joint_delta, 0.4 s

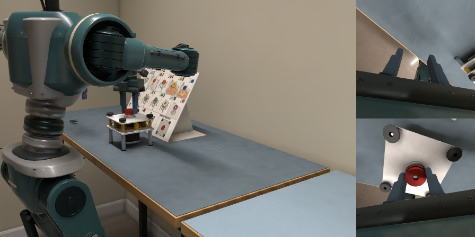R joints 81 -3 -89 90 -99 91 73, 359 109 135, 0 0 -100, 34 -94 0, 39. L joints 65 95 -70 132 88 -85 -123, 296 374 163, 0 0 -100, 34 -94 0, 50. Torso joints 473. Base. Camera -480 -1050 455, 67 71 -24, 73 -69 0

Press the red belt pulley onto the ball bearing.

R490498489492491490495487 L500498500497501499498500 T499 B500500500
